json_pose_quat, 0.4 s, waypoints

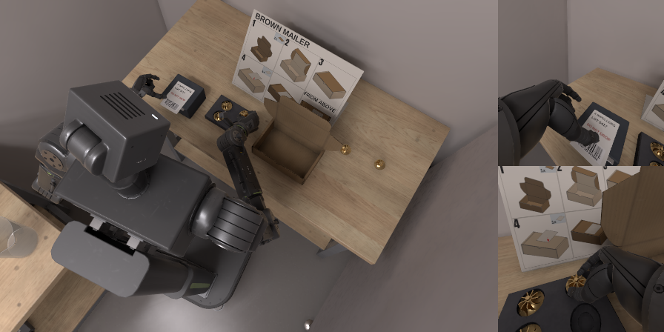R 504 -19 46, 48 50 -72, 72 -69 0, 16, tips 14 19 105, 13 56 105, 6 38 53, -9 36 47, -18 35 43. L 421 261 161, 52 -46 -72, -67 -74 0, 43, tips 12 -2 105, 13 -77 106, 6 -37 62, -8 -34 55, -18 -33 50. Base. Camera -21 -294 1200, 29 15 -95, 43 -90 -1
{"right": {"position": [0.504, -0.019, 0.046], "rotation": [0.147, -0.854, -0.363, -0.344], "gripper": 0.016, "thumb": [0.014, 0.019, 0.105], "index": [0.013, 0.056, 0.105], "middle": [0.006, 0.038, 0.053], "ring": [-0.009, 0.036, 0.047], "little": [-0.018, 0.035, 0.043]}, "left": {"position": [0.421, 0.261, 0.161], "rotation": [0.133, 0.866, -0.332, 0.351], "gripper": 0.043, "thumb": [0.012, -0.002, 0.105], "index": [0.013, -0.077, 0.106], "middle": [0.006, -0.037, 0.062], "ring": [-0.008, -0.034, 0.055], "little": [-0.018, -0.033, 0.050]}, "base": [0.000, 0.000, 0.000]}

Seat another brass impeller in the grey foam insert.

{"right": {"position": [0.504, -0.019, 0.035], "gripper": 0.001, "thumb": [0.015, 0.031, 0.102], "index": [0.015, 0.044, 0.102], "ring": [-0.009, 0.035, 0.047]}, "left": {"rotation": [0.133, 0.865, -0.332, 0.351], "index": [0.013, -0.077, 0.105], "ring": [-0.008, -0.033, 0.055], "little": [-0.017, -0.033, 0.049]}}
